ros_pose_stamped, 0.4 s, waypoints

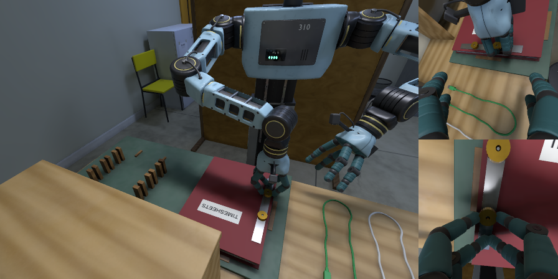R 472 -49 54, 0 0 -100, -8 -100 0, 18, tips 18 -17 130, 19 17 131, -19 6 127, -19 -5 127. L 476 81 140, 33 -60 -73, -93 -5 -37, 112, tips 18 66 131, 19 -66 131, -19 -67 131, -19 66 131. Base. Camera 901 -129 519, -80 -17 -57, -18 98 -5
right_pose: {position: {x: 0.4724, y: -0.0493, z: 0.0536}, orientation: {x: 0.999, y: -0.041, z: 0.001, w: 0.001}}
right_gripper: {position: 0.0179}
right_thumb: {thumb_x: 0.0183, thumb_y: -0.0174, thumb_z: 0.1303}
right_index: {index_x: 0.0186, index_y: 0.0167, index_z: 0.1306}
right_middle: {middle_x: -0.0186, middle_y: 0.0056, middle_z: 0.1266}
right_ring: {ring_x: -0.0186, ring_y: -0.0052, ring_z: 0.1267}
left_pose: {position: {x: 0.4764, y: 0.0813, z: 0.1398}, orientation: {x: 0.631, y: -0.685, z: 0.353, w: 0.088}}
left_gripper: {position: 0.1117}
left_thumb: {thumb_x: 0.0183, thumb_y: 0.0665, thumb_z: 0.1313}
left_index: {index_x: 0.0186, index_y: -0.0660, index_z: 0.1311}
left_middle: {middle_x: -0.0186, middle_y: -0.0666, middle_z: 0.1309}
left_ring: {ring_x: -0.0186, ring_y: 0.0662, ring_z: 0.1310}
base: {forward: 0.0000, left: 0.0000, turn_left: 0.000}

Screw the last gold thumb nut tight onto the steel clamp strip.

right_pose: {position: {x: 0.4843, y: -0.0346, z: 0.0541}, orientation: {x: 0.835, y: -0.550, z: 0.000, w: -0.002}}
right_gripper: {position: 0.0025}
right_thumb: {thumb_x: 0.0182, thumb_y: -0.0045, thumb_z: 0.1264}
right_index: {index_x: 0.0186, index_y: -0.0031, index_z: 0.1227}
right_middle: {middle_x: -0.0186, middle_y: -0.0011, middle_z: 0.1238}
right_ring: {ring_x: -0.0186, ring_y: 0.0028, ring_z: 0.1227}
left_pose: {position: {x: 0.4766, y: 0.0814, z: 0.1396}, orientation: {x: 0.631, y: -0.685, z: 0.353, w: 0.087}}
left_thumb: {thumb_x: 0.0183, thumb_y: 0.0664, thumb_z: 0.1314}
left_index: {index_x: 0.0186, index_y: -0.0664, index_z: 0.1309}
left_middle: {middle_x: -0.0186, middle_y: -0.0665, middle_z: 0.1310}
left_ring: {ring_x: -0.0186, ring_y: 0.0664, ring_z: 0.1309}
base: {forward: 0.0001, left: 0.0001, turn_left: 0.001}
